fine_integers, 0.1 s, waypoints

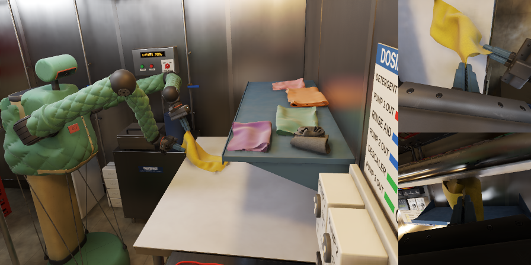R 722 115 953, 95 -19 -25, 17 98 -9, 3. L 745 139 1067, 39 -6 -92, -91 15 -39, 3. Base. Camera 1328 -1417 1646, -30 89 -34, 95 29 -8
72159,11548,95271,946,18214,-1992,264,74479,13918,106681,-18384,21711,-4433,285,0,0,0

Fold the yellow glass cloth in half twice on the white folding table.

72002,10703,95250,24,18130,-1893,0,74404,13909,106757,-18371,21691,-4486,557,27,-6,1
